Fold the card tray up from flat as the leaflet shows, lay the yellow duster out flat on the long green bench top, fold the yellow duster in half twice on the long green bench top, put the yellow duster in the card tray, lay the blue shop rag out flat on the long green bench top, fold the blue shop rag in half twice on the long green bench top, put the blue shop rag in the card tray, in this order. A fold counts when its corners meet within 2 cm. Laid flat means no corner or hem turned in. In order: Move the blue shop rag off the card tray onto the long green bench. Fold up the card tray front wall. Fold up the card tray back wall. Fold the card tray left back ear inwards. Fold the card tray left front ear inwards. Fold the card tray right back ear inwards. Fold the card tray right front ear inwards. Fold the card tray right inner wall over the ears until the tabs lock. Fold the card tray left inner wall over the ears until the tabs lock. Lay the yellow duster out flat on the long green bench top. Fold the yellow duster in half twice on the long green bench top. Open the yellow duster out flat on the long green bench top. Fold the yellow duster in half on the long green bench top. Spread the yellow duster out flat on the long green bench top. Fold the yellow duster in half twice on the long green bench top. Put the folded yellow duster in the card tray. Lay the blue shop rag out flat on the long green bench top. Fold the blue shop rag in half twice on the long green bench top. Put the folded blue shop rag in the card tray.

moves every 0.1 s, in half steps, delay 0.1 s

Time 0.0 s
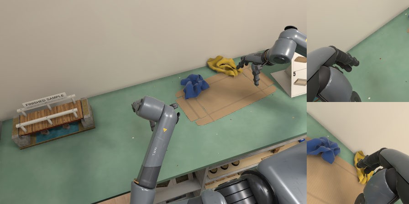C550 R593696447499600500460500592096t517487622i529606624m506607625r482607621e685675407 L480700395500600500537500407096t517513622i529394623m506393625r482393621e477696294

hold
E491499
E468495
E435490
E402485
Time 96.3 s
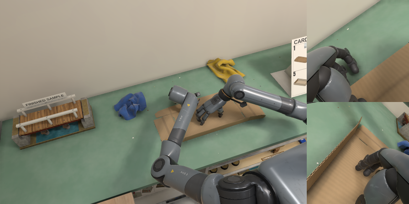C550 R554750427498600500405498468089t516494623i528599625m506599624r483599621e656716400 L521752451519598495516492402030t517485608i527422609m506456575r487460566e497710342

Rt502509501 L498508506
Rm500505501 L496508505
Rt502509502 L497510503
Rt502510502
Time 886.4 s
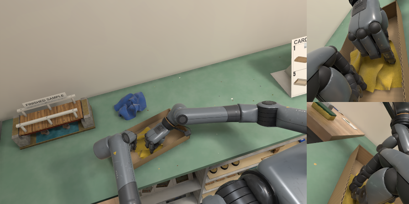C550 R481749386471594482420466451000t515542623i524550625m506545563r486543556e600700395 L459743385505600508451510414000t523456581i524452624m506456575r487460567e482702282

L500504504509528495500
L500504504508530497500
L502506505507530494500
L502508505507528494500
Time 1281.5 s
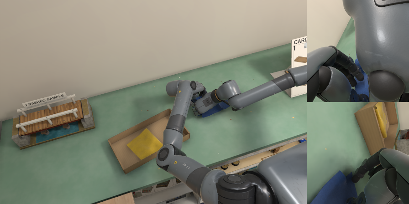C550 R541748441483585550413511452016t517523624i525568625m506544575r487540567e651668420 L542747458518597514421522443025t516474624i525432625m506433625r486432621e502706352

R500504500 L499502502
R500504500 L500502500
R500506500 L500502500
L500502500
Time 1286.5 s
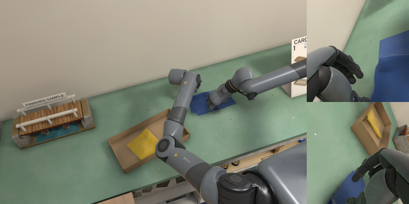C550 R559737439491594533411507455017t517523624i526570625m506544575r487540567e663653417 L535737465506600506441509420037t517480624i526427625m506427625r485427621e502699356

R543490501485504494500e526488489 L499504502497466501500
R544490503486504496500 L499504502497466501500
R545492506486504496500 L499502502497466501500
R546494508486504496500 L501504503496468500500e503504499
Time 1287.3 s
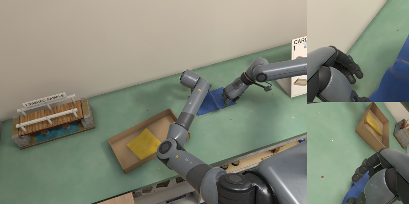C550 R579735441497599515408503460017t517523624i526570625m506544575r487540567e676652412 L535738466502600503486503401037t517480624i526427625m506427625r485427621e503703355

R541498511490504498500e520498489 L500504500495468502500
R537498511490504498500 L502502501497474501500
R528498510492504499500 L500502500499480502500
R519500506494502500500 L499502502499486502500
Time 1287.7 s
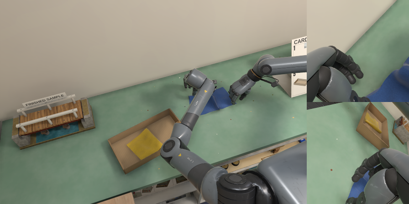C550 R587734443498600508407501463017t517523624i526570625m506544575r487540567e681652409 L535739466501600500508500400037t517480624i526427625m506427625r485427621e506704357

R510500502 L500502500500492500500
hold
hold
hold
L499504502500504500500
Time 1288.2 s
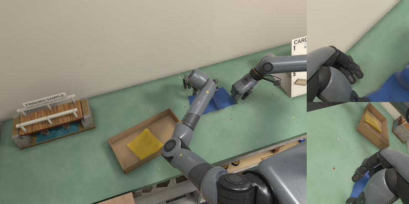C550 R589734443498600506407500463017t517523624i526570625m506544575r487540567e682653408 L535739466501600500514500401037t517480624i526427625m506427625r485427621e507704357

L499510502497506501500
L500516500497508501500
L502520501500508500500
L502520501500508500500
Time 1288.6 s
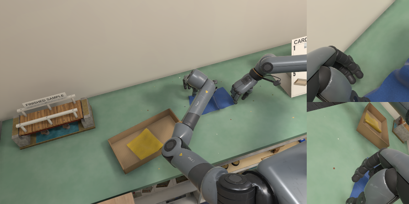C550 R589734443498600506407500463017t517523624i526570625m506544575r487540567e682653408 L535741466500600499510499400037t517480624i526427625m506427625r485427621e508704357

L502518501500506500500
L500514500
L500510500500502500500
hold
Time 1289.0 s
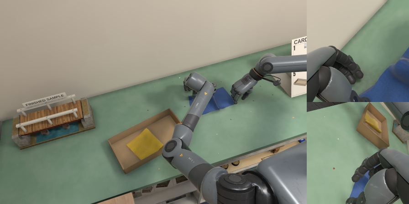C550 R589734443498600506407500463017t517523624i526570625m506544575r487540567e682653408 L535745466500600499506499400037t517480624i526427625m506427625r485427621e508705357

hold
L500500500
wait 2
L499504497
L500506496
L500508496
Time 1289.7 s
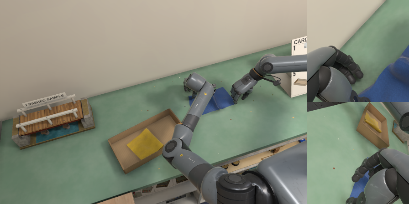C550 R589734443498600506407500463017t517523624i526570625m506544575r487540567e682653408 L535746466500600499505499400037t517480624i526427625m506427625r485427621e508706357

L500508496
hold
hold
hold
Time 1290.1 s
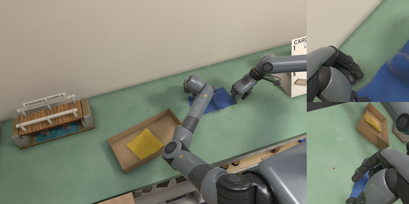C550 R589734443498600506407500463017t517523624i526570625m506544575r487540567e682653408 L535748465500600499505499400037t517480624i526427625m506427625r485427621e508706356

L501502498
L501506498
L500510500
L500512500
L500512500
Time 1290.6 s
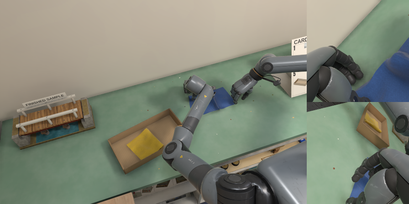C550 R589734443498600506407500463017t517523624i526570625m506544575r487540567e682653408 L535749465500600499505499400037t517480624i526427625m506427625r485427621e508707356

L501510498
hold
hold
Lt500499500
R499500502
Lt501499499
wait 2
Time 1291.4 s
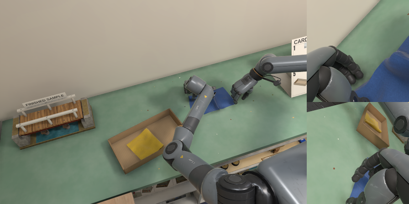C550 R589734443498600506407500463017t517523624i526570625m506544575r487540567e682653409 L535750465500600499505499400036t516480623i526427625m506427625r485427621e509707356

hold
L498508499498500499500
Lt501499501
hold
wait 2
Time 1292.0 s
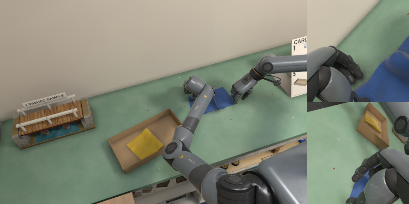C550 R589734443498600506407500463017t517523624i526570625m506544575r487540567e682653409 L535750465500600499505499400036t517479624i526427625m506427625r485427621e509707356

Lt501500500
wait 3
L500508500497500501500
hold
hold
L498508499
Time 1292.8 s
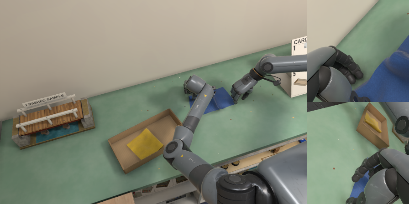C550 R589734443498600506407500463017t517523624i526570625m506544575r487540567e682653409 L535750465500600498504498400036t517479624i526427624m506427625r485427621e509706356

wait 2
L499508502t500495500i500504500m500505500r501506500
L500508506
L498508510i500504500m500505500
L497508512t500496500i500504500m500505500r501506500
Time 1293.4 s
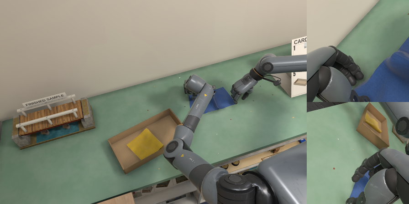C550 R589734443498600506407500463017t517523624i526570625m506544575r487540567e682653408 L535750466500600498504498400029t517476624i526430624m506431625r486432621e509706357

L497508512t500496500i500504500m500505500r501506500
L498508510t500495500i500504500m500505500r501506500
L498508510t500495500i500504500m500505500r501506500
L499508508t500495500i500503500m500505500r501506500
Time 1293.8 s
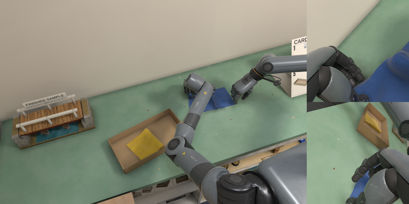C550 R589734443498600506407500463017t517523624i526570625m506544575r487540567e682653409 L535750468500600497504497400021t516474624i525436624m506437625r486438621e511705359

L499508508t500494500i500503501m500505500r501506500
L500506506t501494500i500504501m500505500r501506499
L498508504t501493500i500504500m500506500r501506499
L498508504t501493500i499506500m500506500r501506500
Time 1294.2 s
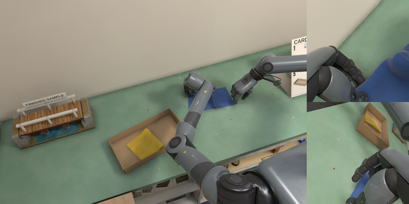C550 R589734443498600506407500463017t517523624i526570625m506544575r487540567e682653409 L535749470500600497504497400012t516469624i525440625m506442625r487446621e512704360

Li499506499m500507499
Lt501497499i499506500m500507499r500504500
Li499506500m500507499
Li499506499
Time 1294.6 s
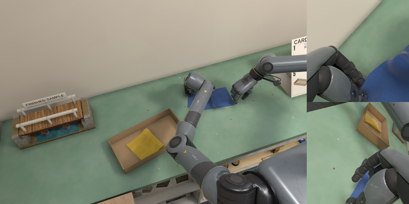C550 R589734443498600506407500463017t517523624i526570625m506544575r487540567e682653409 L535749470500600498504498400003t517467624i524446625m506449625r487451621e512704360

Lt500495499i500503499m500501499
L498506499t501489497i500504498m500501498
Lt501483495i499507497m500503498
Lt502481494i499509496m500505498
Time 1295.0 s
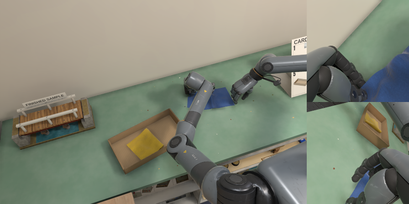C550 R589734443498600506407500463017t517523624i526570625m506544575r487540567e682653409 L535750470500600498505498400000t517465624i524448625m506450624r487452621e512704360

hold
hold
Lm500505497
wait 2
L498504495498498499500
L498502488498494499500
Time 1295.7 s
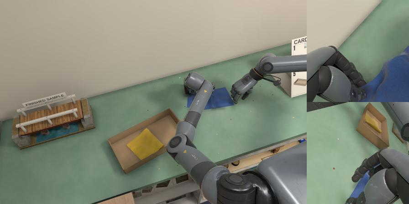C550 R589734443498600506407500463017t517523624i526570625m506544575r487540567e682653408 L535750470500600498504498400000t516463624i524448625m506450625r487452621e512704360

L498500484498492499500
L497496481498490499500
L498496480498488499500
L498496480498488499500
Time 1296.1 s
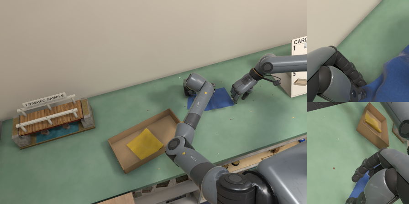C550 R589734443498600506407500463017t517523624i526570625m506544575r487540567e682653408 L534749467501600496510496401000t516463623i524448625m506450625r487452621e511705358

L498498478498488499500
L498496480496488498500
L500498480494486498500
L501498481494486500500
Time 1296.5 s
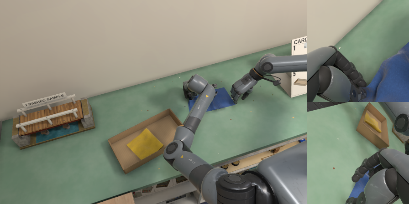C550 R589734443498600506407500463017t517523624i526570625m506544575r487540567e682653409 L534749463502600495519494402000t516463623i524448625m506450625r487452621e509708356

L502500479494488500500
L504500480494488498500
L501500481493486497500
L501498481490486498500
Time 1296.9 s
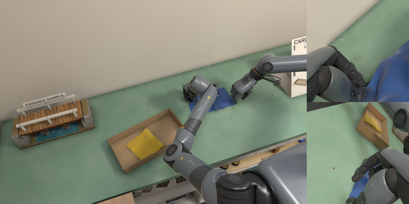C550 R589734443498600506407500463017t517523624i526570625m506544575r487540567e682653409 L535748458504600491529490405000t516463623i524448625m506450625r487452621e509709355

L502498484488488497500
L504498486487490495500
L500498489485492494500
L498496495485494494500
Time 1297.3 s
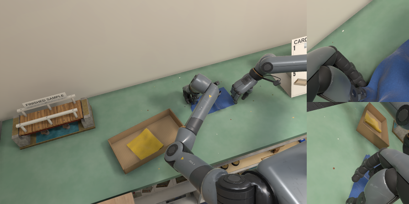C550 R589734443498600506407500463017t517523624i526570625m506544575r487540567e682653409 L535748454508598483537482409000t516463623i524448625m506450625r487452621e510709355

L498496499485496494500
L499496502485498494500
L498496504485500494500
L498496506485500494500
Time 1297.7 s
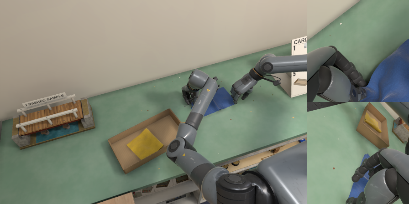C550 R589734443498600506407500463017t517523624i526570625m506544575r487540567e682653409 L535747454513595473539470413000t516462623i524448625m506450625r487452621e513706359

L498496504485500494500
L499496502487500495500
L499498502491500496500
L497500501493500497500
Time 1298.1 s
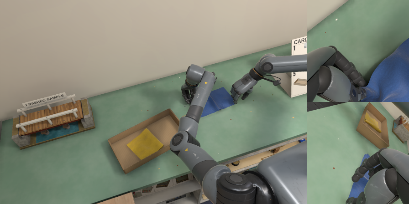C550 R589734443498600506407500463017t517523624i526570625m506544575r487540567e682653409 L535746454517591463537459417000t516462623i524448625m506450625r487452621e516702363

L499498502
hold
hold
hold
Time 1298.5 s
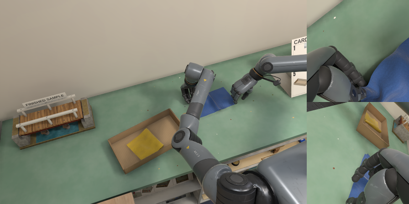C550 R589734443498600506407500463017t517523624i526570625m506544575r487540567e682653408 L535746454519590460536456418000t516462623i524448625m506450625r487452621e517700365

R487502495503500499500
R474502489507498499500 L499500502
R459502483511494500500
R450504479513494499500e470490514 L499500502
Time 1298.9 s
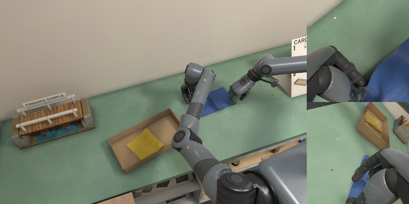C550 R585734442498600509407502462017t517523624i526570625m506544575r487540567e680653409 L535746455519590460536456418000t516462623i524448625m506450625r487452621e517700365

R446506478513494499500 L498500504
R446504478513494499500
R446504480515494500500 L499498502
R445502481515492500500 L499498502
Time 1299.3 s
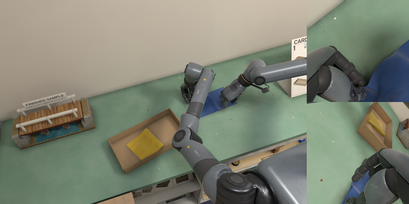C550 R574736438499598519409507458017t517523624i526570625m506544575r487540567e673651413 L535746455519590460536456418000t516462623i524448625m506450625r487452621e518700365

R445504486515492500500e454490516 L498500504
R443506491516494502500 L497500503
R441506495516494502500 L497500503
R444508499515494500500
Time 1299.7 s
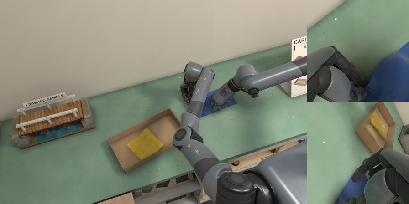C550 R561736436497595530412512455017t517523624i526570625m506544575r487540567e664650416 L534746456519590460536456418000t516462623i524448625m506450625r487452621e518699366

R445510501515494500500 L498500504
R447514502514494502500e450510510
R454522501512496503500 L499500502
R463526500508498501500 L499500502
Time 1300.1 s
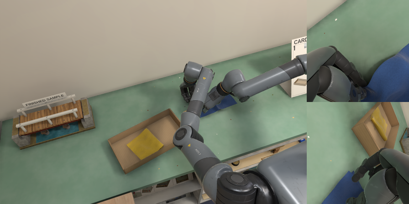C550 R549739436496592540414517452017t517523624i526570625m506544575r487540567e653652419 L534746457519590460536456418000t516462623i524448625m506450625r487452621e519699366

R476526501504498500500
R487520501 L501498503
R494512500
hold
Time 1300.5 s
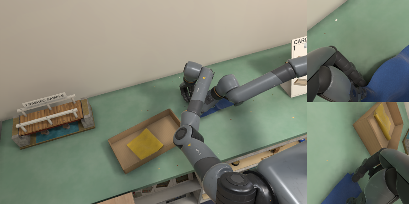C550 R545744436496591542414518452017t517523624i526570625m506544575r487540567e647655420 L534746457519590460536456418000t516462623i524448625m506450625r487452621e519698367

hold
hold
R500502500
R503506499
R503510499
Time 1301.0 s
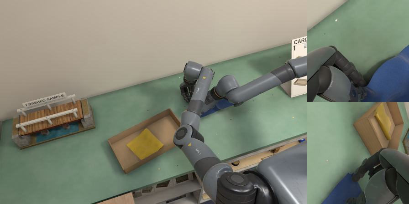C550 R545744437495590542414518452017t517523624i526570625m506544575r487540567e646656420 L534746457519590460536456418000t516462623i524448625m506450625r487452621e519698367

R501510498
R498508499
R498506499
R500504500
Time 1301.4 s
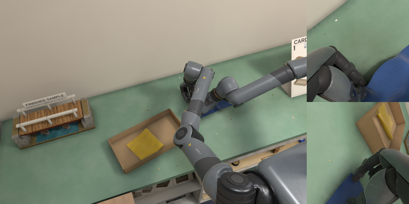C550 R545746436495591542414518452017t517523624i526570625m506544575r487540567e646657420 L534746457519590460536456418000t516462623i524448625m506450625r487452621e519698367

R502502501
R502502501
hold
R500502500
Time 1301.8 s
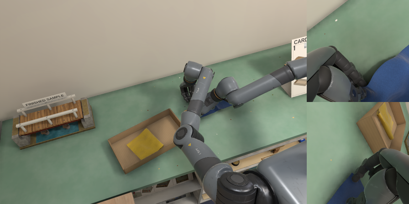C550 R545747436495591542414518452017t517523624i526570625m506544575r487540567e646658420 L534746457519590460536456418000t516462623i524448625m506450625r487452621e519698367

hold
R500502500
R500502500
R500502500
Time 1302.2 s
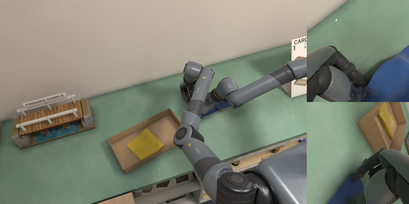C550 R545747436495591542414518452017t517523624i526570625m506544575r487540567e646658420 L534746457519590460536456418000t516462623i524448625m506450625r487452621e519698367

R500502500
R500502500
hold
R500500500
Ri500500499
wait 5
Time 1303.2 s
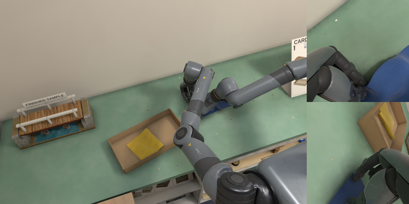C550 R545748436495591542414518452016t517523624i526569624m506544575r487540567e646659420 L534746457519590460536456418000t516462623i524448625m506450625r487452621e519698367

hold
R498500499
hold
R496502500
R493502501
R491502501i500500501
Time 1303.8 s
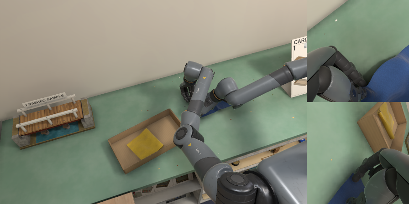C550 R544748437495590542414518452016t517523624i526569624m506544575r487540567e645659420 L534746457519590460536456418000t516462623i524448625m506450625r487452621e519698367

R491502501
R490502502
R491500505
R493500506i500503501
